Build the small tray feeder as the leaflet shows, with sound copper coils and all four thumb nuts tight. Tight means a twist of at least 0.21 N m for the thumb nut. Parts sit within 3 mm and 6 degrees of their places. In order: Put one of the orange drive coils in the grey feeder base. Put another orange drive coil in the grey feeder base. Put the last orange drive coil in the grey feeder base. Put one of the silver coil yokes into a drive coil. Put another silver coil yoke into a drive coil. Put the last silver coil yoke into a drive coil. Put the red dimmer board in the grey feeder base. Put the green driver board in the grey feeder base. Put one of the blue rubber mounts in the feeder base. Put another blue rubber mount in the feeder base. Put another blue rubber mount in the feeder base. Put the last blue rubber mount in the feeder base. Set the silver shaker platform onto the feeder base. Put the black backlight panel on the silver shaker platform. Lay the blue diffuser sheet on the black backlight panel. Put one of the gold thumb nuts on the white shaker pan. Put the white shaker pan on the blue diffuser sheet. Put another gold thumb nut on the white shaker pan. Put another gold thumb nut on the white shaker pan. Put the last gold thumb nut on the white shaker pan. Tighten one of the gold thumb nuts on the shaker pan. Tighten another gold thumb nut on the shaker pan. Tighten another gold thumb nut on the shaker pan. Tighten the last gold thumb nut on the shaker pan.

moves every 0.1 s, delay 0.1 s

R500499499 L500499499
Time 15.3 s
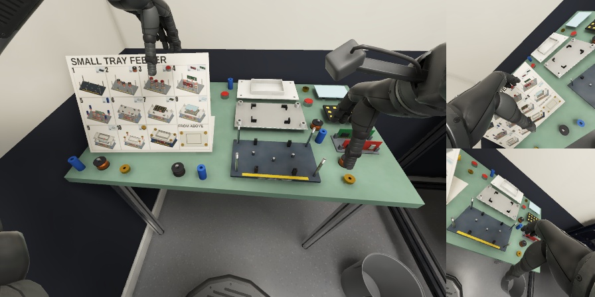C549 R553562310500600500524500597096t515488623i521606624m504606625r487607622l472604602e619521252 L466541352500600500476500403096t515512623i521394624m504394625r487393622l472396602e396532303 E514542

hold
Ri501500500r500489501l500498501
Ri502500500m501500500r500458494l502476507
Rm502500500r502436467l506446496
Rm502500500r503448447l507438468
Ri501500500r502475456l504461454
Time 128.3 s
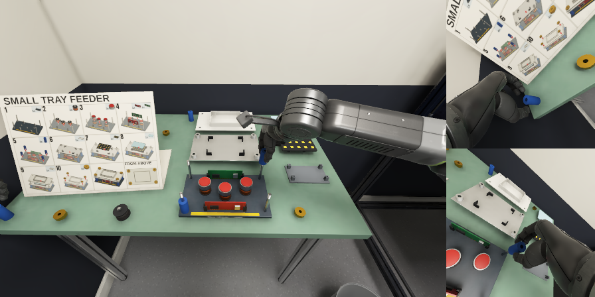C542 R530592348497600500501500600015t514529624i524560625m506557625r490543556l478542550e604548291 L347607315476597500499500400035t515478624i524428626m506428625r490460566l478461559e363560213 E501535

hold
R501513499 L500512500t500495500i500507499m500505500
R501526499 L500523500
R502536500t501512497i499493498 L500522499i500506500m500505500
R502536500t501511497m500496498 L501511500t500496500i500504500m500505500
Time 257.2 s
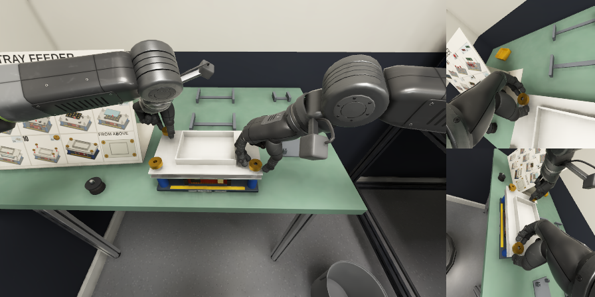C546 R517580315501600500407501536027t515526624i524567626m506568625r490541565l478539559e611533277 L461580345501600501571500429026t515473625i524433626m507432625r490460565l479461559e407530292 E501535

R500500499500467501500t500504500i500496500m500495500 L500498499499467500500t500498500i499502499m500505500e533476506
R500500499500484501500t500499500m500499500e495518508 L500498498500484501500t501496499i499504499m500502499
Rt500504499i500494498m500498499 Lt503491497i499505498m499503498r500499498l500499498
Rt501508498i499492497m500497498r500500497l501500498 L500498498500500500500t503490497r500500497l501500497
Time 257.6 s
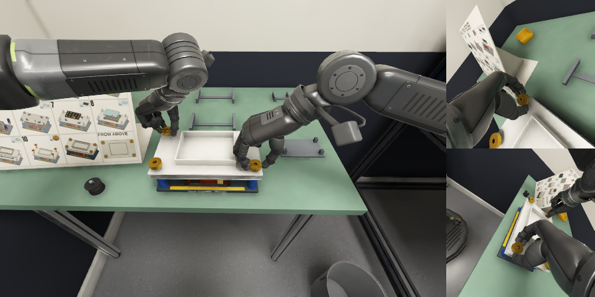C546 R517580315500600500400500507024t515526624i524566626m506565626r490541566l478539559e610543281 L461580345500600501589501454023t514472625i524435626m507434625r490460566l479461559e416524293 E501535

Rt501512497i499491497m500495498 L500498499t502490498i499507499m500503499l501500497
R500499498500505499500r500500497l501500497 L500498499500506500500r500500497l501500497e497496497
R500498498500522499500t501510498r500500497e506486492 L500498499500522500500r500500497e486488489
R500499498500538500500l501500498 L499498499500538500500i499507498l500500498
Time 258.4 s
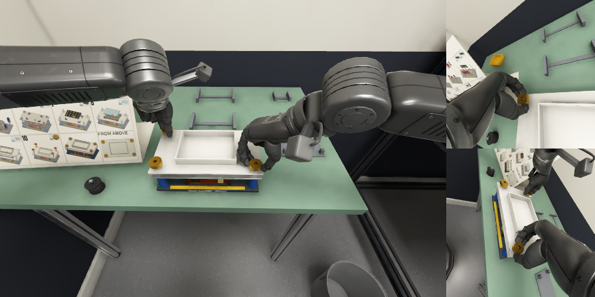C546 R517580315500600499427501569022t513529624i525565626m506565625r490540559l479540554e611534277 L461580345500600500538500408022t515472625i525435626m507435625r490460559l479461553e402523286 E501535

R499499499501548500500 L500499499500548500500
R499498498501549499500 L499499498500548499500r499499499l500499499e472518482
R499499498500548499500t504510498r500501499l500501498 L499498499500547499500t501490498i498508498m500503499
R499499498500547500500 L500498499500546499500t502488497m500504499r500499499l500499499
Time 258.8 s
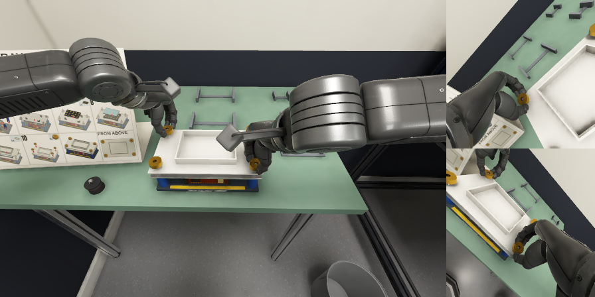C546 R517580315500600499495501600022t514528624i524565626m506565625r490541557l478541552e597521284 L461580345500600500464499407022t515472624i524435626m507434625r490459557l478459552e387532277 E501535

R499499499501546500500e456484517 L500499499500545500500i498509498r500499499l500499499
R499499499501546499500t505510498r499501499 L500499499500545500500
R499499499500547499500e452483510 L500498499500547500500t501488497r500499499e507533515
R499499499500550499500e449471500 L500499499500551500500i499509497e516536522
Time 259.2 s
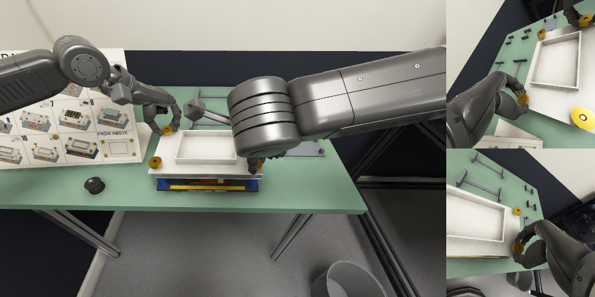C546 R517580315500600500549500587022t514528624i524565626m506565625r490542556l478541551e584516288 L461580345500600500420499440022t515471624i524434626m507435625r490458556l478458551e385537277 E501535

R499498499500554499500t502506499i499495499m500498499e450474498 L500499499500554499500t500493498i499505498m500502499
R499499499501557499500t500501500i500499500m500499500e454482498 L500499499500556500500t500499500i500501500m500501500
R499499499501538500500t500499500i500501500m500501500r501500500e470490498 L500499499501538500500t500501500i500499500m500499500
R500499499500494500500t500498500i500501500m500501500e498491494 L500499498501494500500t500502500i500499500m500499500
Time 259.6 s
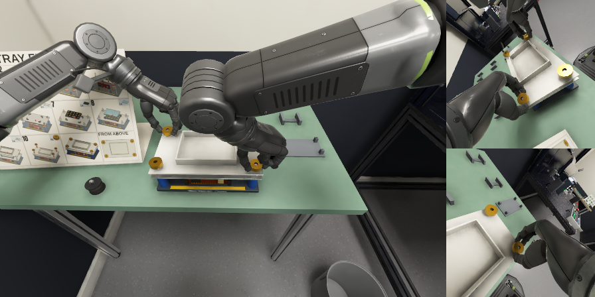C546 R517580315501600500596499527024t514528624i525566626m506566626r490542556l478541551e562506288 L461580345501600500401501514024t515472624i524433626m506434625r490457556l478458551e397548289 E501535

R501499498500460501500t500497500i500502500m500502500 L500499497500459501500t500502500i500498500m500497500
R501497498500448501500t500497500i500503500m500502500 L500498497500448501500t500503500i499498500m500497500r500501500
R501498499500448500500t500497500i500503500m500503500 L501498499500448500500t500503500i499496500m500497500
R501500500500451500500 L502499500501450500500t500503500i500497500m500498499
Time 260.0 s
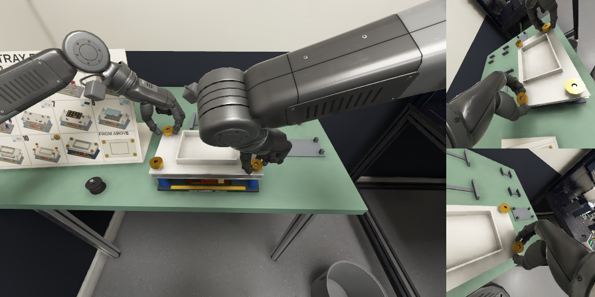C546 R517580315500600499561500579030t514524624i525569626m506569626r491542556l478541551e575506285 L461580345499600499412499453031t515475624i524430626m507429626r490458556l478458551e387545281 E501535

R501500500500453500500i500502500r500498502l500499502 L502499500501452500500
R502499499500454501500t501499500i499501499r499499504l500499503 L502498499501453500500i500499500m500501500r500501502l500501501
R502498498500453501500l501498506 L501498498501452500500i500500499r500501506l501502505
R502499499500452501500r500499506e546524484 L502498498501452500500i500501499r500501505l500502504e514493512
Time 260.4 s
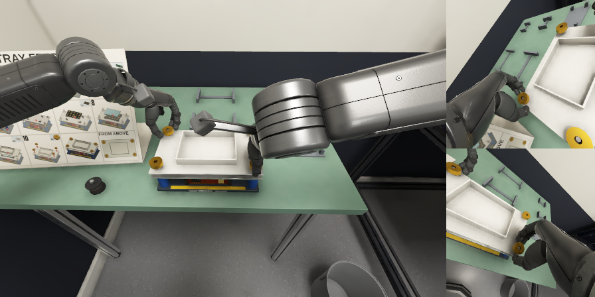C546 R517580315501600499497501600033t514523624i524571625m506571626r490541559l478540554e594513281 L461580345500600500461499408033t515477624i524428626m507429625r490459558l478459552e386540279 E501535

R502499499500453501500m501500500r500499505l500500503 L502499499500452500500l500500505
R501500500500453501500r500499505l500500503 L502499500500453500500r499499504l500501504
R501499500500455501500r500500502l500500502 L502498500500454500500l501501504e532483521
R501499500500457501500r500500502 L501498499500456500500
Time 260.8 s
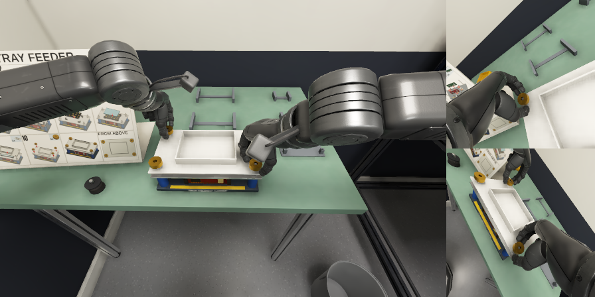C546 R517580315501600500436501577033t515523624i524571625m507571626r490540565l478539558e608523275 L461580345501600500527500404033t515477624i524429625m507430625r490459564l478461558e395536286 E501535

R500498500500458501500t500502500i500499500m500497500l501500501 L500499498500457501500t500498500i500502500m500502500r500501502e534488519
R500499500500457500500t500505500i500496500m500494500e505538511 L501500498499457501500t500495500i500505500m500505500l500500501e537485517
R500499500500455500500l500500501e498551519 L501500499499455500500i500505500m500505500e542474513
R501500499499462501500t500504500i500496500m500494499e493546519 L501499499499462501500t500496500i500505500m500505500e537473508
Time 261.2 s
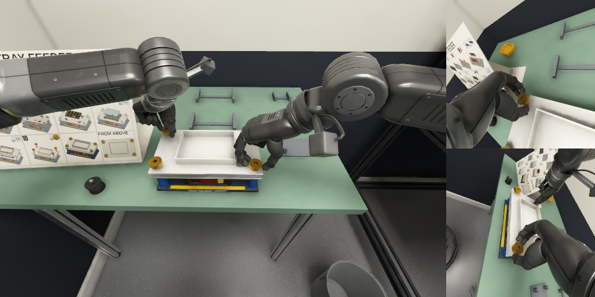C546 R517580316501600500403501525026t515526624i524568625m507566626r490540566l479539559e611538279 L461580345501600500578500438026t515474624i524433625m507433625r490460566l478461560e410529293 E501535

R500500499499479501500t500499500i500496500m500499499 L500498499500479501500t500499500i500501500m500501500
R499499498500493500500i500498500 Lt501496499i499502500m500503499l501500499
Rt500504499m500497499r500500499l501500499 Lt501492498i499503499m499505498r500500497l501500497
R500499498t501510498i499497499m500494499r500500497l501500498 Lt501489497i499505498m499506497
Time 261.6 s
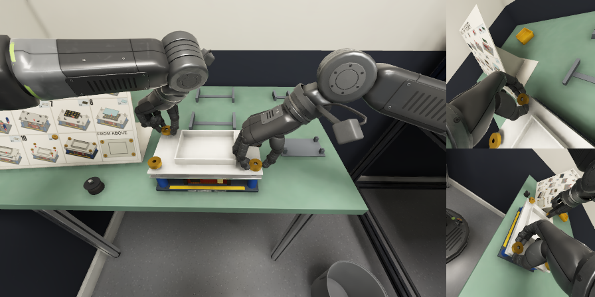C546 R517580315500600500400500507025t515526624i524566625m507566625r490540566l479539560e609543281 L461580345500600500588500453024t515472624i524434626m507434626r490460565l479461559e415525293 E501535

Rt501513497i499496499m499493498l501500497 Lt500491498i499504499r500500497
Rr500500497 Lt500491498i499505499r500500497l501499497
R500499499500509500500m499492497r500500497l501500497 L500498499500509500500e496492495
R500499499500526499500t500507499i500497499m500494498r500500497 L499498499500526500500r500500497e484488488
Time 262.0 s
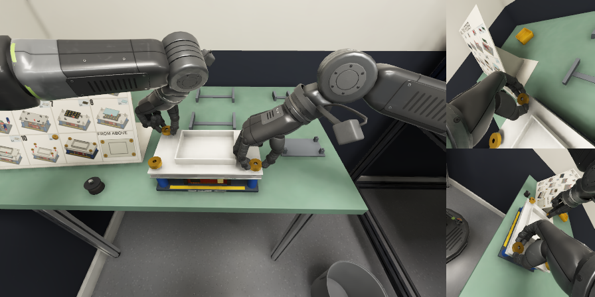C546 R517580315500600499400500508022t515528624i523566625m506565625r490540563l479539557e609543281 L461580345500600500588500452022t515471624i523434625m506434625r490460562l479461556e415525293 E501535

R500499499501540499500r500500497l500500498e507477488 L499498498500540500500t500493498i500503499m500505499r500499497l500500498
R500499499501545500500t500508498m500493498r500500497l500500498 L499499498500545500500t499494498m500504499l500500498
R500499499500546500500t500509498i499496499l500500498 L499498498500546499500t498493498r500499497l500500498
R499500499500546500500t500510497i499495499m500492497r500501497l500501498e487476504 L499499499500546499500t497492498i499505499m500505498l500499498
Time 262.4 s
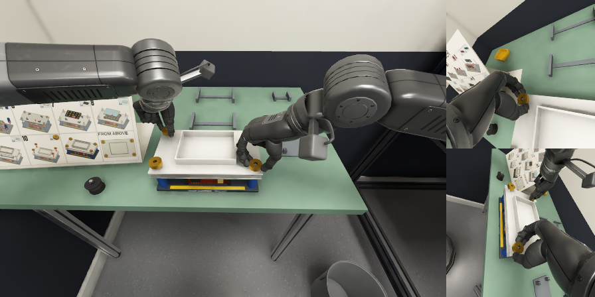C546 R517580315500600499424501565022t515528624i524566625m506566626r490540559l479539554e611534277 L461580345500600500543500410022t517472624i524434625m506434625r490459558l479460553e401524286 E501535

R499499499500547500500l500501498 L499498499500547500500t497491498r500499498
R499499499501548500500e470472514 L499498499500548500500t497490498i499506499m500506498
R500499499501548500500t501507499i500498500m499494498r499501499l500501499 L499499499500548499500r500498499l500499499
R500499499500548499500 L499499499500548499500
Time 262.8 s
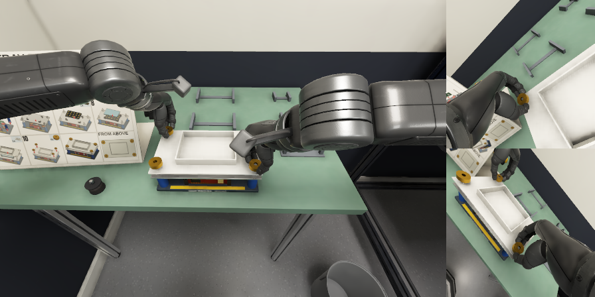C546 R517580315500600500481500598022t514528624i524565625m507565625r490541557l479541552e601523282 L461581345500600499477499403022t517471624i523434626m506435625r490458556l478459551e388531278 E501535

R500499499500547500500r500502499e455480518 L499499499501547499500
R500499499500546500500t503507498 L500499499501546499500t494491497m501506498
R500499498500546499500t503509498i499498499m500493498e455486514 L500498499500546499500e500525507
R500500498500547499500t504510498i499497499e452477506 L500498500500548500500e509535517
